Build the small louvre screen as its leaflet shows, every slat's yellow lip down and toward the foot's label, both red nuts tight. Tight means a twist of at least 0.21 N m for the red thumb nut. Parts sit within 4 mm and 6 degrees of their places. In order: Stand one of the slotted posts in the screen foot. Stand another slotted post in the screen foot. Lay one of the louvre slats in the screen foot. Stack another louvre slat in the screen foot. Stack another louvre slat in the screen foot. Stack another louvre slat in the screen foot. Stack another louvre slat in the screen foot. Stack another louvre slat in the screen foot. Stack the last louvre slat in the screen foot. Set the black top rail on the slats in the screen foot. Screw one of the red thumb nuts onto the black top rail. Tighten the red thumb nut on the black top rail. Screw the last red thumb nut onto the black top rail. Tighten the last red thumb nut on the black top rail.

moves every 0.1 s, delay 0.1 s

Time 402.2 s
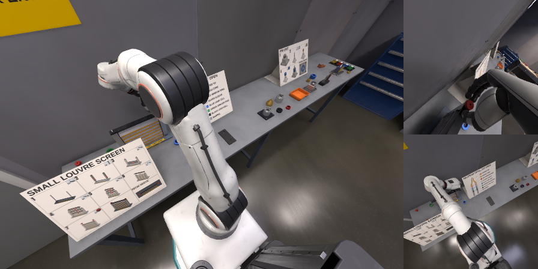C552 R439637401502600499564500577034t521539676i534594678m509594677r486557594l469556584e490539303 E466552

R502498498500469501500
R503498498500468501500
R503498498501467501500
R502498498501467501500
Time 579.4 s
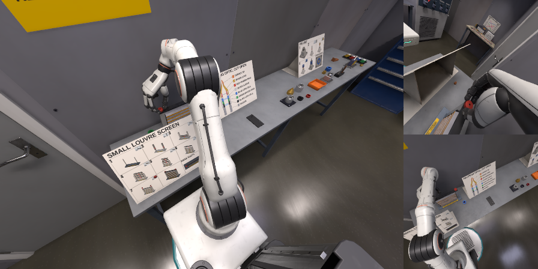C552 R441637403499600500421499438019t521546676i533585678m509588678r486560580l469559573e497552332 E466552

R501499499501523500500t501515495i499494498
R500499499501526500500m499490496
R500499499501526501500
R500499499501526501500
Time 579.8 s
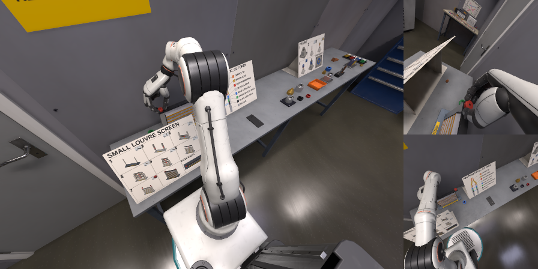C552 R441637403500600500404500472018t521547676i533585677m509588678r486561579l469560572e501544322 E466552

R500499499501527500500
R500499499501525500500
R501499499502522501500
R501499499502518500500
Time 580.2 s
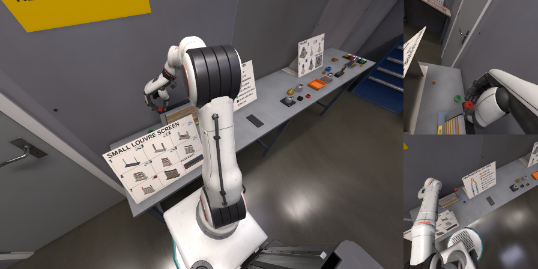C552 R441637404500600499401500511018t520547676i534584677m509588678r486561579l469560572e504538311 E466552

R501499499501512500500t504514496
R500499500501507500500t505513497i499496499m500491497
R501499500501503500500t505514496i499495498m500490496
Rt505515496
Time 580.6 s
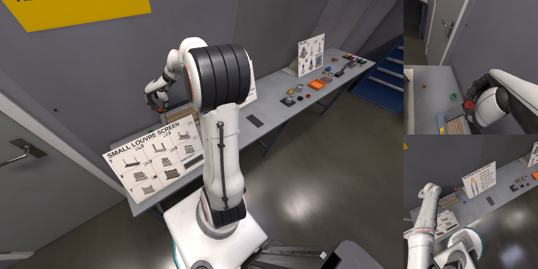C552 R441637404500600500404500527018t519547676i534584677m509588678r486561579l469560572e505537308 E466552

hold
hold
R501499500500503500500
R500499500500507500500
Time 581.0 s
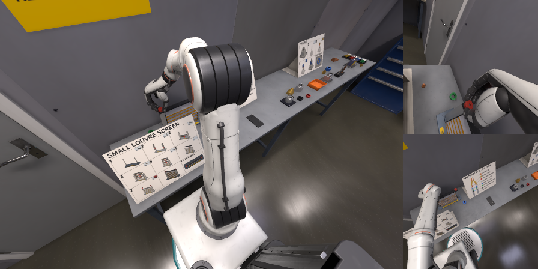C552 R441637404500600501404500529018t520547676i534584677m509588678r486561579l469560572e505537307 E466552

R500499500500513500500
R501499499500518500500
R500499499501523500500t505513497i499497500m499491497
R500499499501526499500t505509498i499498500m500492497
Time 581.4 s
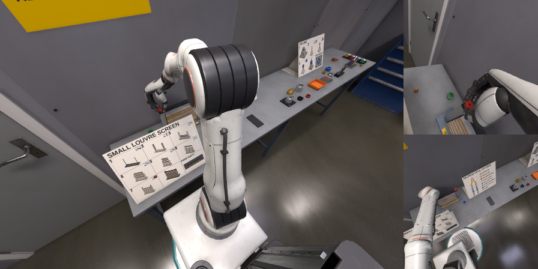C552 R441637404500600500415500553018t520547676i534584677m509588678r486561579l469560572e506535301 E466552

R500499499501524499500
R500500499501521500500
R500500499500520500500t505512497i499496499
R500500499500519499500t506514496i498495498m499491496
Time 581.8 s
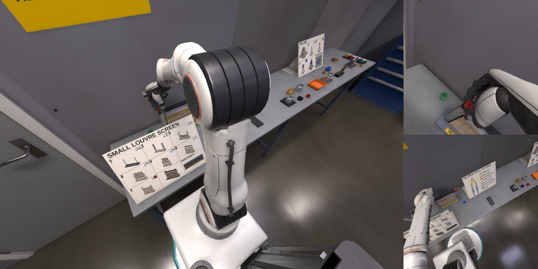C552 R441637404500600500438500578019t519546676i534585678m510588678r486561579l469560572e507533295 E466552

R500499499501518499500t506516496i498494498m499490496
R500499499501518500500t507516495
R500499499500518500500
R500499500500518499500
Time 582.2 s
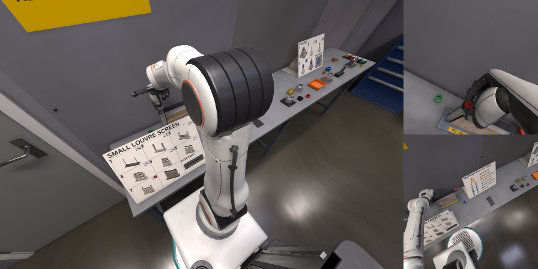C552 R441637404500600500458500591018t521547676i533584677m509589678r486561579l469560572e507533293 E466552

R501499500500514499500t504512497i499497499
R501499500500509499500t504514496m499488495
R502499500500505499500t504515496
hold
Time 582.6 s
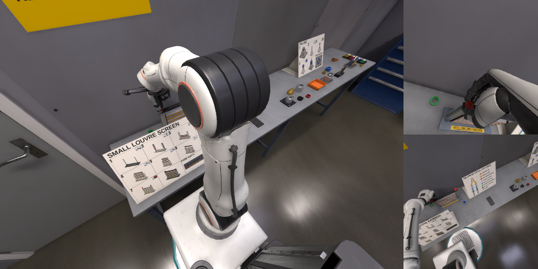C552 R441637404501600500474500597018t521547676i533583677m509589678r486561579l469560572e506533293 E466552

hold
R502499500500501500500
Rt506524492i499493498m499484493r500500501
Rt506531488i498490496m499481491
Rt506531488i498490496m499480491r499500500
Rt506532488i498489496m499479491
hold
R502499500500504500500r500501499
